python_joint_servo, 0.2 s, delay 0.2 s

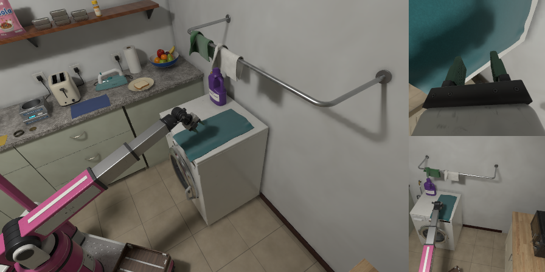R joints -55 101 187 196 -6 -65 -80, 537 819 955, 42 42 -80, 56 57 60, 50. Camera 915 -167 1860, -24 69 -68, 96 25 -9
arm.servo_j([-0.958, 1.771, 0.187, 0.196, -0.107, -1.140, -1.393])
arm.gripper.move(0.050)

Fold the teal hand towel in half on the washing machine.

arm.servo_j([-0.985, 1.765, 0.127, 0.135, -0.168, -0.992, -1.338])
